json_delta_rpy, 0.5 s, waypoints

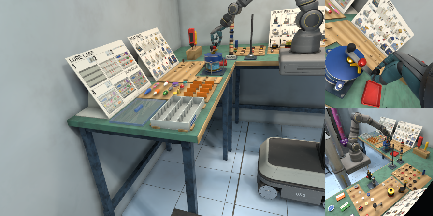R 530 -18 957, 0 0 -100, 100 -7 0, 7, tips 13 25 104, 13 51 106, 5 37 55. Base. Camera 232 1420 1223, 41 -81 -42, -91 -40 -11

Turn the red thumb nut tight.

{"arm": {"position": {"x": 5.0, "y": 0.2, "z": -0.3}, "rotation": {"roll": 0.0, "pitch": 0.0, "yaw": 6.2}, "grip": 0.00, "thumb": {"thumb_x": 0.9, "thumb_y": 7.7, "thumb_z": -1.9}, "index": {"index_x": 0.9, "index_y": -7.4, "index_z": -2.1}, "middle": {"middle_x": 0.0, "middle_y": -0.1, "middle_z": -0.6}}, "base": {"forward": 0.1, "left": 0.0, "turn_left": 0.0}}
